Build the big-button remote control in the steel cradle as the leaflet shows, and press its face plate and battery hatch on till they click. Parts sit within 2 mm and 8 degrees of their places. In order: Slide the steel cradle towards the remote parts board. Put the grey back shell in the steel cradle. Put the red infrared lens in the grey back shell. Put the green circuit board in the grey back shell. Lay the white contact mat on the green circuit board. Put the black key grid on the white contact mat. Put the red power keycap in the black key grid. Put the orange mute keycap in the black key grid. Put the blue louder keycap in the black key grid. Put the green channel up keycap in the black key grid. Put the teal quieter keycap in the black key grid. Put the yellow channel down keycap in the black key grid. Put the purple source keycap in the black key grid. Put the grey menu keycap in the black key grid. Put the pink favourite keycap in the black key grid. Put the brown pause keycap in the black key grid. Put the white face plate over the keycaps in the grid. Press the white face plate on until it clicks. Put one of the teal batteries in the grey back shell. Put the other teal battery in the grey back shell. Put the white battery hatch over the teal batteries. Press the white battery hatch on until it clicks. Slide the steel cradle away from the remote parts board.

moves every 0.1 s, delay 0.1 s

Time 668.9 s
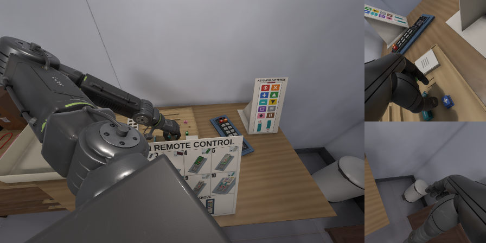C549 R615553268500600500580500560080t513490603i518589604m503589605r489590602l476588586e606521179 L489635342499600500402499481015t512480605i512441605m505464562r492466555l482467550e414540326 E553549

hold
hold
hold
hold
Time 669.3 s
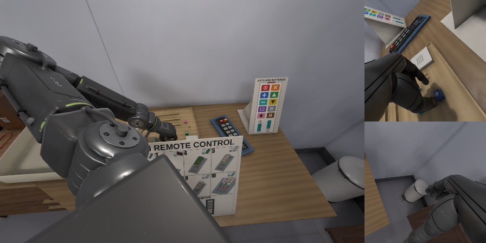C550 R615554268500600500580500560080t513490603i518589604m503589605r489590602l476588586e606521179 L486637340500600500402500482015t512480605i512441605m505464562r492466555l482467550e413539325 E553549

L499506499501503500500
L498512499501505500500
L498517499501505500500
L499516499
L499511500500502500500
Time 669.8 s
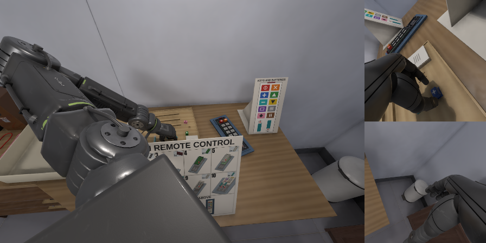C550 R615554268500600500580500560080t513490603i518589604m503589605r489590602l476588586e606521179 L486639340500600500401500486015t512480605i512441605m505464562r492466555l482467550e415540327 E553549

Lt500496500i500504500
L499502499t500493500i500506500
hold
L500500499t500494500i500506500
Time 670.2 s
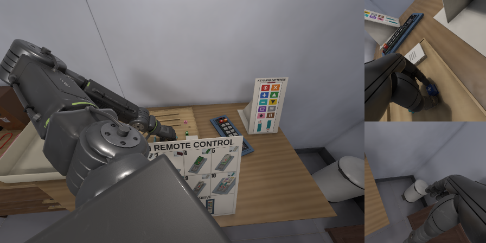C550 R615554268500600500580500560080t513490603i518589604m503589605r489590602l476588586e606521179 L486642340500600500401500487011t512477605i513444606m505464562r492466555l482467550e416542328 E553549

Lt500494500i501506500
Lt500497499i500503499
Lt501493497i501507497m500500499l500500499
Lt501489496i502511496m500500497r500500497l501500498
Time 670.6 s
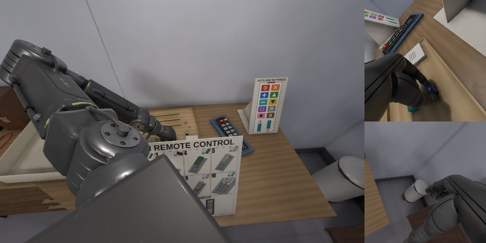C550 R615554268500600500580500560080t513490603i518589604m503589605r489590602l476588586e606521179 L486643340500600500401500487005t512473605i513448606m505464562r492466555l482467550e416542328 E553549

Lt501487496i502512496
L500498499l501500498
L500489499m500500497r499500498l500500498
L503480500r499500498l500500498
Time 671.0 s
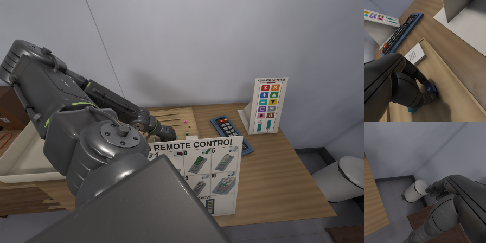C550 R615554268500600500580500560080t513490603i518589604m503589605r489590602l476588586e606521179 L486643340500600500401500487004t512472604i513449605m505464560r492466552l483467548e416542328 E553549

L516473506499498501500e504486502
L533472513497496503500m500500497r500500498l500500498
L550479521495494504500
L562487526494493504500
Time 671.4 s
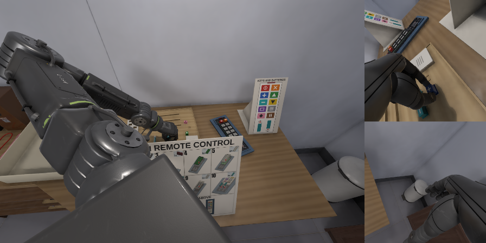C550 R615554268500600500580500560080t513490603i518589604m503589605r489590602l476588586e606521179 L490636342499600499401499486004t512472605i513449605m505463557r491466550l482467546e417539329 E553549

L569493529494492504500t502488496m500500498r500499498l500499498
L572495530494491504500
L573496531494491504500
L574496531494491504500m500499499r500499499l500499499
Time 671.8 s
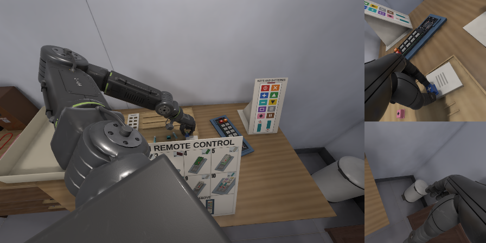C550 R615554268500600500580500560080t513490603i518589604m503589605r489590602l476588586e606521179 L509634350494600492403493478004t513472604i513449605m505463554r492466548l482466544e426550338 E553549

L574497531494491504500
L574497531494491504500
L572498530494492504500e570531519
L568498528494492504500
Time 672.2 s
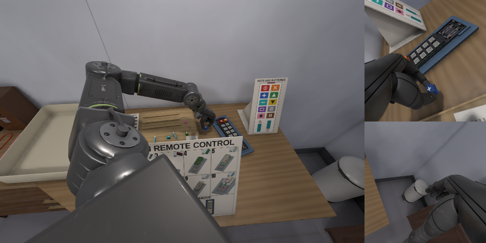C550 R615554268500600500580500560080t513490603i518589604m503589605r489590602l476588586e606521178 L531633359491598484406486470004t513472604i513449605m505462553r492465547l481465543e444563347 E553549

L556502522496494503500
L541505516497495502500
L524505509
hold
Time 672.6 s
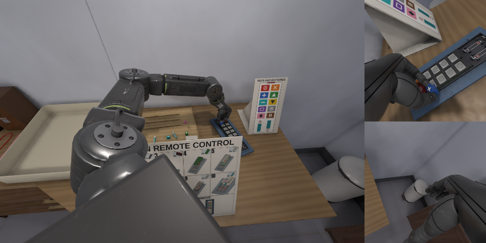C550 R615554268500600500580500560080t513490603i518589604m503589605r489590602l476588586e605521178 L550633367488596476408480465004t513472604i513449605m505462553r492465547l481465543e463570350 E553549

hold
hold
hold
hold
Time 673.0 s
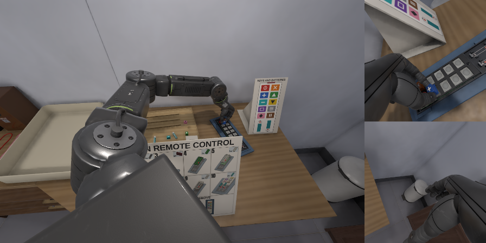C550 R615554268500600500580500560080t513490603i518589604m503589605r489590602l476588586e605521178 L553634368488596476409480464004t513472604i513449605m505462553r492465547l481465543e466571350 E553549

hold
L500500499501500500500
L500502499502499499500
L500505499
L499508499
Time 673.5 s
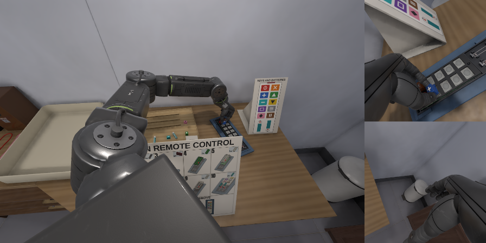C550 R615554268500600500580500560080t513490603i518589604m503589605r489590602l476588586e605521178 L553635368489597477409481463004t513472604i513449605m505462553r492465547l481465543e466571350 E553549

L499509500
L500508500501500500500
L500506500
L500503501t501491497i502509497r500499500
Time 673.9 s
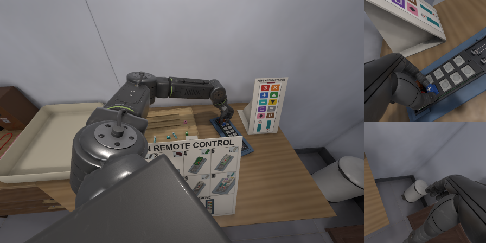C550 R615554268500600500580500560080t513490603i518589604m503589605r489590602l476588586e605521178 L553638368489597478409481463004t513472604i513449605m505462553r492465547l481465543e467572350 E553549

L500502501t500497499i500503499
Lt500501500i500499500r500501500
Lt500501500i499499500r500501500
Lt500503500i500497500
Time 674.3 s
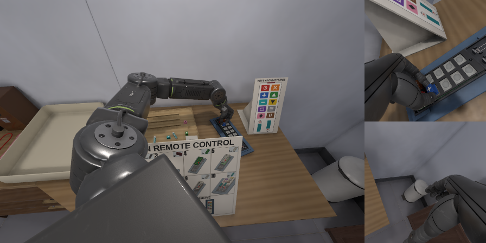C550 R615554268500600500580500560080t513490603i518589604m503589605r489590602l476588586e605521178 L553638369489597478409481463005t513473604i513448605m505462553r492465547l481465543e467573350 E553549

Lt500506500i499494500m500501504r500501503l501501503
Lm500500505r500501505l501502504
Lm500500505r500500506l501502505
Lm500500505r500500505l500501504
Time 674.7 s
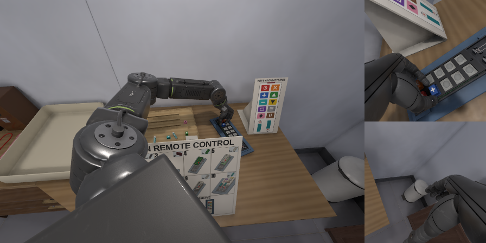C550 R615554268500600500580500560080t513490603i518589604m503589605r489590602l476588586e605521178 L553638369489597478409481463013t513478604i513443605m505463557r492466551l482467546e467573350 E553549

Li500499500m500500505
Ll500500502
Lt500499500i500501500l501500501
L499492498t500495499i500504499
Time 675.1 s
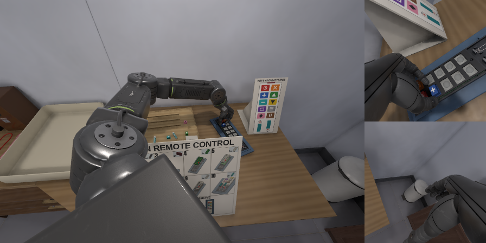C550 R615554268500600500580500560080t513490603i518589604m503589605r489590602l476588586e605521178 L553638369489597478409481462014t513479604i513442605m506463562r492466555l482467549e467573350 E553549

L496483498500501500500t501490498i501508498m500500498r499500498l501499498
L481479494502505499500t500500501i500500501m500500501r500500501l500500501
L462482489505511497500t500499500i500500501m500500501r500500501l500500501
L444490484507516496500t499505501i499496501
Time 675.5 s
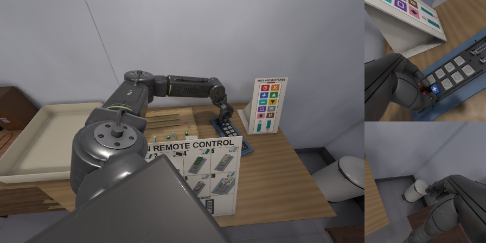C550 R615554268500600500580500560080t513490603i518589604m503589605r489590602l476588586e605521178 L551634368489597479408482464007t513474604i513446605m506463562r492466555l482467549e465571350 E553549

L433496481508519494500
L427501479508521494500
L425503479508521493500
L426505479508521493500
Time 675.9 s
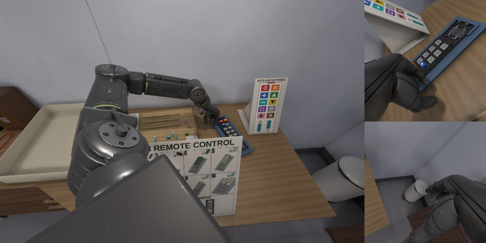C550 R615554268500600500580500560080t513490603i518589604m503589605r489590602l476588586e605521178 L531633363492599490402491482012t512478604i513443605m506463563r492466555l482467550e446564347 E553549

L429505480507520493500
L442507483506516494500
L458510488504512496500
L475509493
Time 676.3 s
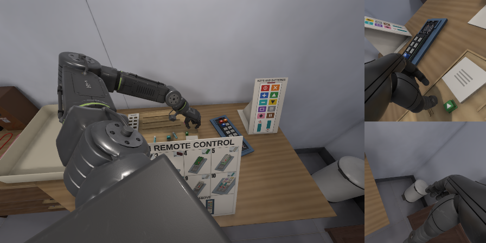C550 R615554268500600500580500560080t513490603i518589604m503589605r489590602l476588586e606521179 L511635358499600499400499501012t512478604i513443605m506463563r492466555l482467550e430553341 E553549

hold
hold
hold
hold
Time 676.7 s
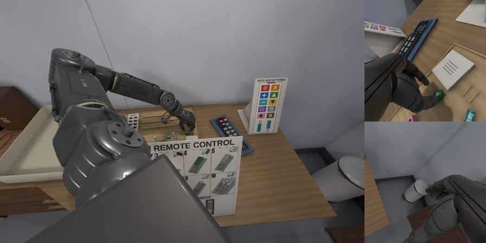C550 R615554268500600500580500560080t513490603i518589604m503589605r489590602l476588586e606521179 L507637357500600500400500506012t512478604i513443605m506463563r492466555l482467550e427550339 E553549

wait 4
L500500498
hold
hold
hold
L500502499500498499500
L499505499500496499500
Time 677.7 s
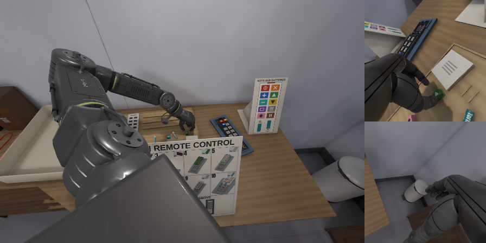C550 R615554268500600500580500560080t513490603i518589604m503589605r489590602l476588586e606521179 L507637357500600500400500506012t512478604i513443605m506463563r492466555l482467550e427551339 E553549

L499509500500493499500
L499512500500493499500
L499513500500494500500
L499512499
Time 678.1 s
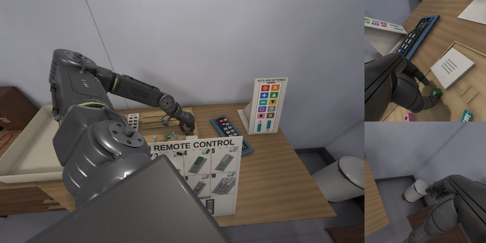C550 R615554268500600500580500560080t513490603i518589604m503589605r489590602l476588586e606521179 L507640357501600500400501499012t512478604i513443605m506463563r492466555l482467550e428552339 E553549

hold
Lt500497500i500502500
L499501499t500494500i500504500
Li500504500
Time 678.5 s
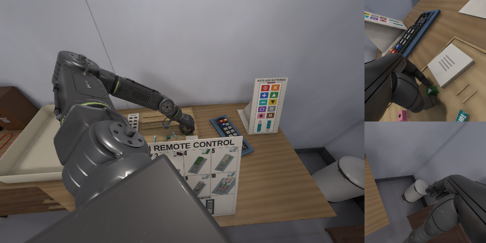C550 R615554268500600500580500560080t513490603i518589604m503589605r489590602l476588586e606521179 L507643357500600500400500497011t512477605i513444605m506463563r492466555l482467550e429553340 E553549

Lt500495500i500505500
L500500499t500496500i500505500
Lt500496500i501505500
Lt500499500i500502500
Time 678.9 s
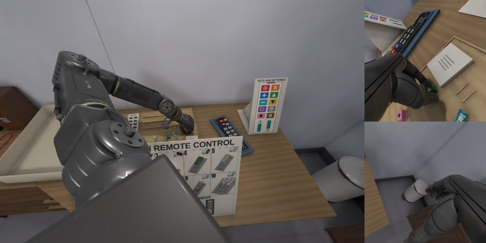C550 R615554268500600500580500560080t513490603i518589604m503589605r489590602l476588586e606521179 L507643357500600500400500497003t513472605i513449606m506463563r492466555l482467550e429553340 E553549

Lt501494498i501505498m500500499r500500499l500500499
Lt501490496i501510496m500500497r500500497l500500498
L500499499t501488495i502511495l501500498
L500495499i502511496m500500497l501500498
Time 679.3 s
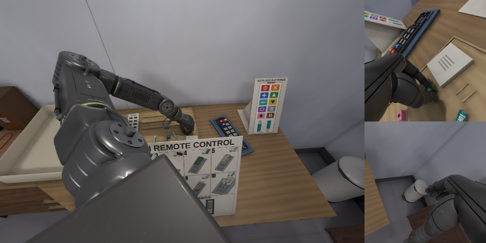C550 R615554268500600500580500560080t513490603i518589604m503589605r489590602l476588586e606521179 L507643357500600500400500497001t513470604i513450605m506463561r492466554l482467549e429553340 E553549

L499489499t501488496m500500497r500500498l501500498
L499483500501498500500r500500498
L499479500500496500500m500500497r500500498l500500498
L500481500500490500500
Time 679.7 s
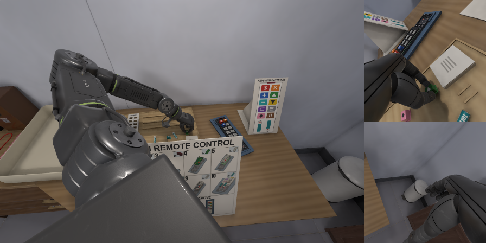C550 R615554268500600500580500560080t513490603i518589604m503589605r489590602l476588586e606521179 L506640357500600500400500496001t513470604i513450605m506463558r492466551l483467547e428551339 E553549

L500486501500483500500i502512496m500500498r500500498l500500498
L500492502500479500500m500500498r500500498
L500495502500476500500
L500497502500475500500m500500498r499499498l500499499
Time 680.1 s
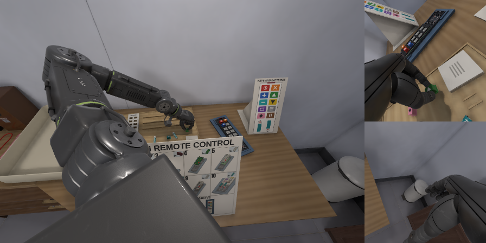C550 R615554268500600500580500560080t513490603i518589604m503589605r489590602l476588586e606521179 L506636358500600500403499477001t513470604i514450605m506463555r492466549l482467545e426548338 E553549

L501498502500475499500
L501499503501475499500
L501500503501475499500
L500501503501475500500m500499499r500499499l500499499
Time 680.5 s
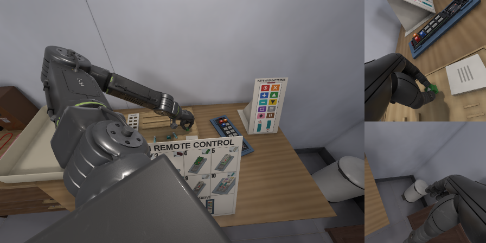C550 R615554268500600500580500560080t513490603i518589604m503589605r489590602l476588586e606521179 L506636359500600500411500455001t513470604i514450605m506463553r491466548l482466544e425549337 E553549

L500504503501477500500
L500510502501483500500
L500517501500489499500
L500518500
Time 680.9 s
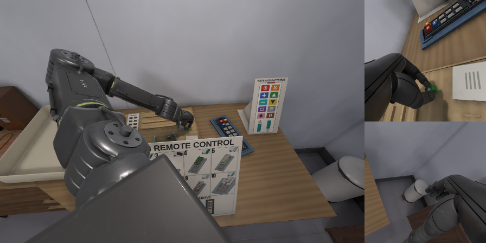C550 R615554268500600500580500560080t513490603i518589604m503589605r489590602l476588586e606521179 L507638360500600500423500436001t513470604i514450605m506462553r492465547l482465543e426551338 E553549

L500516499t502492497i501509497r500499500
Lt500497499i500503499
Lt500501500i500499500r500501500
Lt500501500r500501500
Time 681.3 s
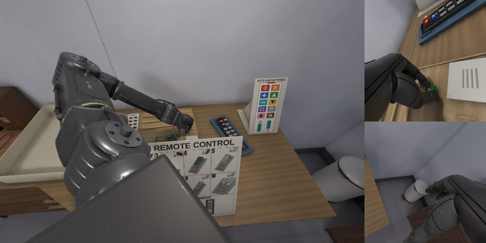C550 R615554268500600500580500560080t513490603i518589604m503589605r489590602l476588586e606521179 L507642360501600500425500434002t513471604i513450605m506462553r492464547l482465543e428553340 E553549

Lt500502500i500498500
Lt500502500i500498500
Lt500505500i500495500m500500501r500500501l500500501
Lt500505500m500501505r500501503l500501503
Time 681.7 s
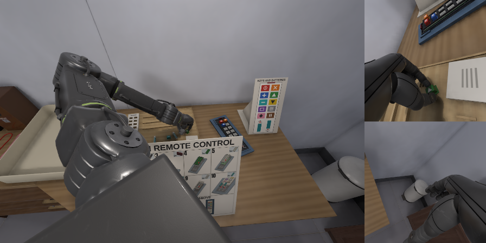C550 R615554268500600500580500560080t513490603i518589604m503589605r489590602l476588586e606521179 L507643360500600500425500434006t512473604i513447605m506462553r492465547l482465543e429554340 E553549

Li499497500m500502506
Lm500501506r500501506l501502504
Lm499500505l500500503
hold
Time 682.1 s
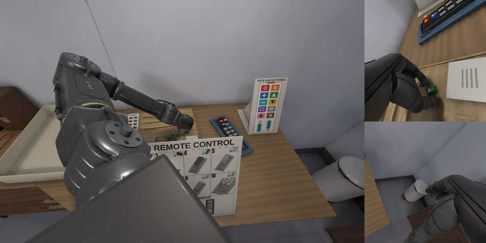C550 R615554268500600500580500560080t513490603i518589604m503589605r489590602l476588586e606521179 L507643360500600500425500434011t512477604i513443605m506463559r492467552l482467547e429554340 E553549

Lr500500502l500500501
Lm500500501l501501502
Lm500500501r500500501
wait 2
L499493499501503500500t500503500i500498500
L499487499501507500500
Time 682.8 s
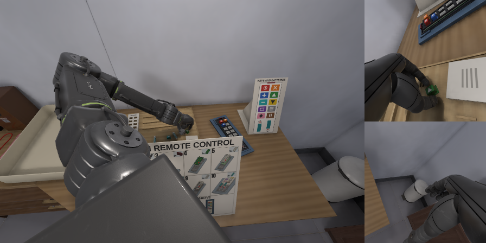C550 R615554268500600500580500560080t513490603i518589604m503589605r489590602l476588586e606521179 L507643360500600500425500434012t512477604i513443605m505463562r492467555l482467550e429554340 E553549

L499485499500518501500
L499487499500529501500
L500491499499536500500
L500493500500538499500
